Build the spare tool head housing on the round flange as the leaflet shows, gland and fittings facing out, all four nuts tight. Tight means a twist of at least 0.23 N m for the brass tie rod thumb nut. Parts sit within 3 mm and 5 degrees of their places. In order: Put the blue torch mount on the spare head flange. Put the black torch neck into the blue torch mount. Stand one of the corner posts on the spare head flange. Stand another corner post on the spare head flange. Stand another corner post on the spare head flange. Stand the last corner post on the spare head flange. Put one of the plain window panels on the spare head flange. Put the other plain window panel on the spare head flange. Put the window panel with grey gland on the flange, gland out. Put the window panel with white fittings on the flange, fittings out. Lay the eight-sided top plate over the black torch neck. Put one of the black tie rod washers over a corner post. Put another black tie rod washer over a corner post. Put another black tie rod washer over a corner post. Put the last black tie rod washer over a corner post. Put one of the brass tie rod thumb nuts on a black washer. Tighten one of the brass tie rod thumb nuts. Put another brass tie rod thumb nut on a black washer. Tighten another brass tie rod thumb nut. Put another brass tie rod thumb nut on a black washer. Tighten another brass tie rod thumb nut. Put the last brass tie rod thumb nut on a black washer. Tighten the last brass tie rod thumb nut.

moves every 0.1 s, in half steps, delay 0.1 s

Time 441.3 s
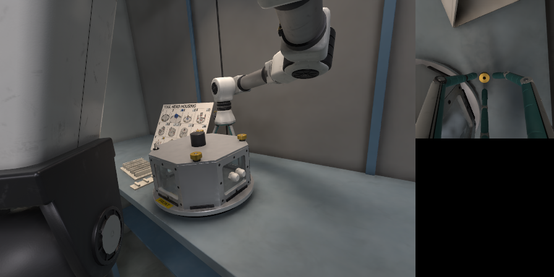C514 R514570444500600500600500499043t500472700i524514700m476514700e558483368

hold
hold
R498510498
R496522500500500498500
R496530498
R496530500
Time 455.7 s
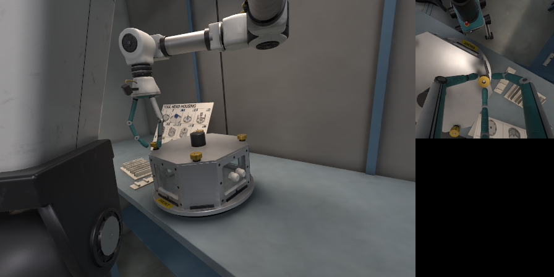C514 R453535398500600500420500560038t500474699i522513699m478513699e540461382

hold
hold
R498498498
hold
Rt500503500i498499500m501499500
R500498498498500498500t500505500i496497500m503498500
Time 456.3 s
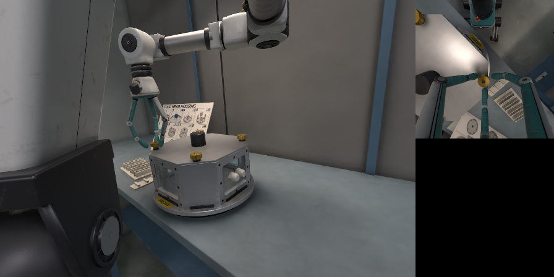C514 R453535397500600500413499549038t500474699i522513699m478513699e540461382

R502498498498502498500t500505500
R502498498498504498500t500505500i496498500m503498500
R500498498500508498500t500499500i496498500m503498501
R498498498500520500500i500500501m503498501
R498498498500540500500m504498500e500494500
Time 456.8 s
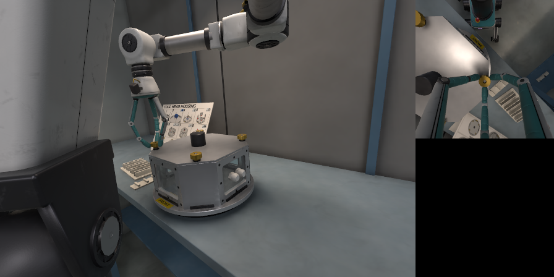C514 R453535397501600500414501552028t500478700i517510700m483510700e540461382

R498498498500578500500i500500499m505497500
R500498498502614500500t500504499i494496498m505497498
R500498498502640498500t500513496i483490494m515490494
R500500498502654498500t500519493i475486490m523485489
R500498498500658500500t500521493i471485488m526482487
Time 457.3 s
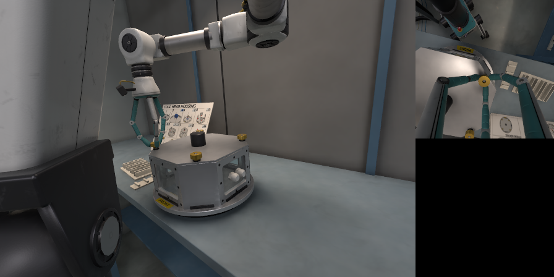C514 R453535398501600500460500592024t500480699i516508699m487511699e540461382

R500498498502660500500m525481487
R500498498502662500500i472486488
R500498496502662500500
R500498496502662500500
R498498496500662500500
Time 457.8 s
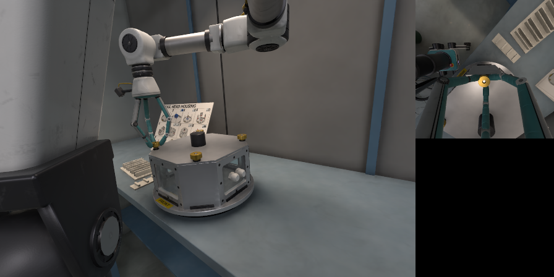C514 R454535398501600500561500579023t500481698i515508699m488511699e540463382

R498498496500662500500
R498498498500662500500i471487488m524480488
R498498498502662498500
R498498498502662498500
R496498496502662498500
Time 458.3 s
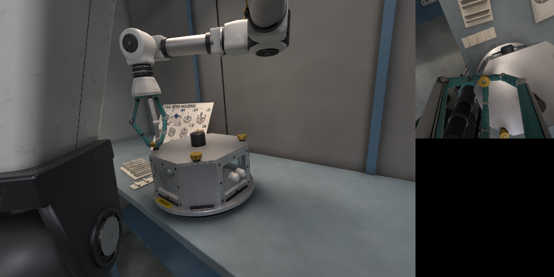C514 R454535397501600500596499473022t500481698i514508699m487510699e540467381

R496498498502662500500
R496498498502662500500t500516495i477489490m521483490
R496498498502662500500t500514496i480490492m518484492
R496498498500662500500t500516495i477488490m522482489
R496498500500660500500t500518494i474487489m525481488
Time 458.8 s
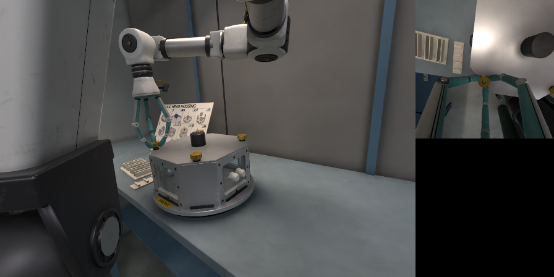C514 R454535397501600500532500405023t500481698i514509699m486510699e540470381

R496498500500660500500t500520494i473486488m526480487
R496498500502662498500
R496498500502662498500m525481488
R498498500502662498500
R498498502502662500500
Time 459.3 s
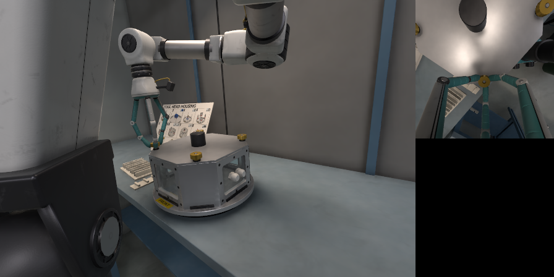C514 R453535397501600500432500427023t500481698i514509699m486511699e539474380

R498498502502654500500e500514496
R498498502500614500500m526480487
R500498500500568500500
R500498500
hold
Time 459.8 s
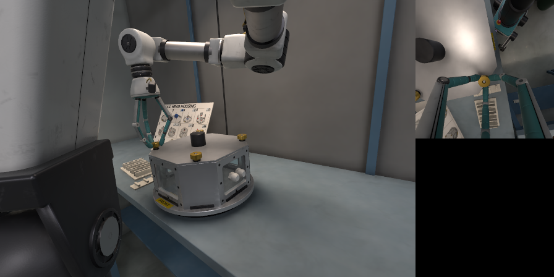C514 R453535397500600500400500499023t500481698i514509699m487510699e538477380

hold
hold
R500498500500492498500t500515495i479489491m519485491
R500498498500476498500t500505499i493496498m507495498
R500498498500436498500t500499500i501500500m499500500
R500498498500392500500t500499500i501500500m499501500
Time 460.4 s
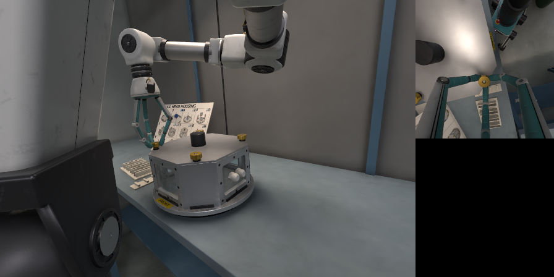C514 R453535397500600500400500498023t500480698i515509699m486511699e538477380

R500498498500360500500t500498500i501500500m499501500
R500498496500344500500t500498500i501500500m499501500
R498498496500338500500t500497500i503500500m498502500
R498498496498336500500t500499500i503500499m498502499
R498498498498334500500i504502500m496502500
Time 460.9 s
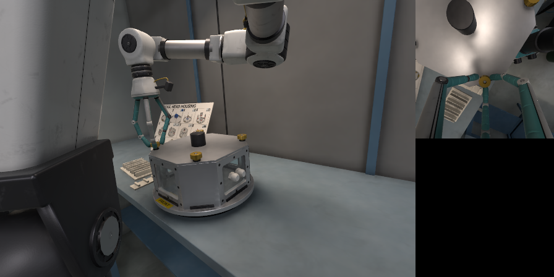C514 R453535397501600500444500417032t500476699i518511700m483513700e539472380

R498498498500334500500t500499500m496500500
R498498498500334500500
R500498496500336500500t500499501
R500498498498336500500t500499501
R500498500498336500500m500499500
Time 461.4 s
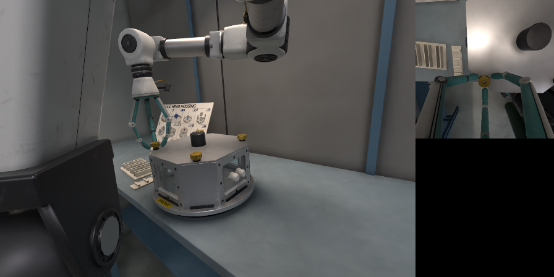C514 R453535397501600500539500408037t500475699i521512700m478513700e540469381

R500498500498336500500
R498498500500336500500
R498498498500334502500
R498498498500334502500
R498498498498334500500
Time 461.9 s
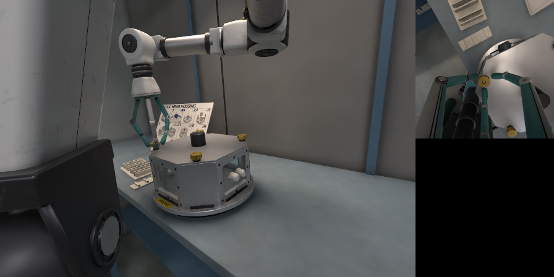C514 R454535397501600500600499492037t500475700i521512700m478513700e540466381

R498498500498336500500
R496498500500336500500
R496498500500336500500
R496498498500334500500
R498498498498334500500
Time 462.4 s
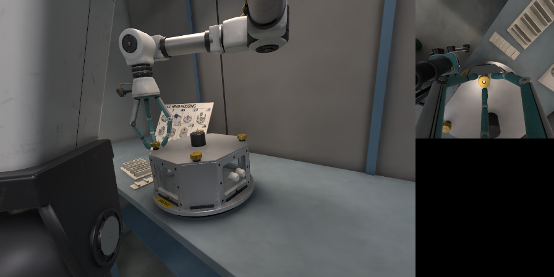C514 R453535398501600500552500585037t500475700i521512700m478513700e540464382

R496498498498334500500
R496498498498336500500
R496498498500336500500
R496498496500344500500
R498498496500384500500
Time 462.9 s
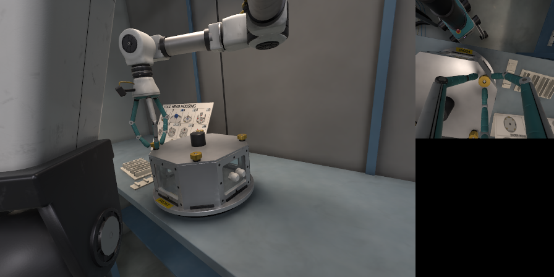C514 R453535398501600500438501579037t500475700i521512700m478513700e540461382

R498498496500432500500
hold
hold
hold
hold
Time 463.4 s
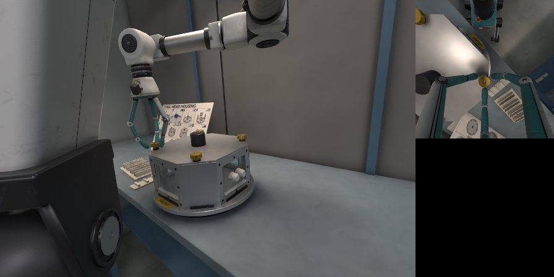C514 R453535397500600500412500548037t500475700i521512700m478513700e540461382

Rt500503500i497499500m503499500
R498498498500502500500t500505500i496498500m504497500
R498498498500504500500t500505500i496497500m504497500
R498498498500508500500t500505500i496497500m504497500
R498498498500520500500t500501500i496497500m505498500
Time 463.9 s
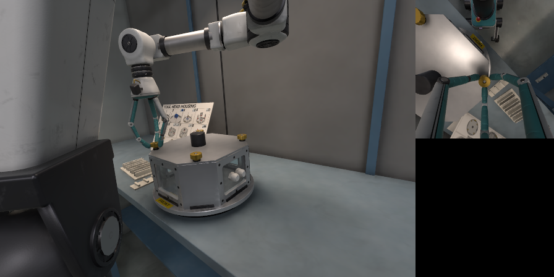C514 R453535397500600500413500549028t500479700i518510700m482510700e540461382

R498498498500540500500t500502500i499500500m501500500
R498498498500578500500t500510497i489494496m510494496
R498498498500614500500t500518493i479489491m520487491
R498498498500642500500t500523491i471485487m527482487
R498496498500654500500
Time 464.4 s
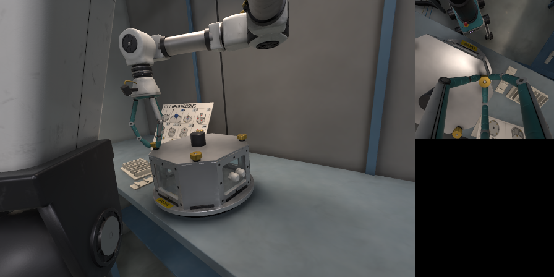C514 R453535397500600499450501587023t500482699i516508699m485510699e540462382

R498496500502660500500i472486488e504504498
R498496500502660500500i471487488
R500496498502662500500
R500496498500662500500
R500496498500662500500
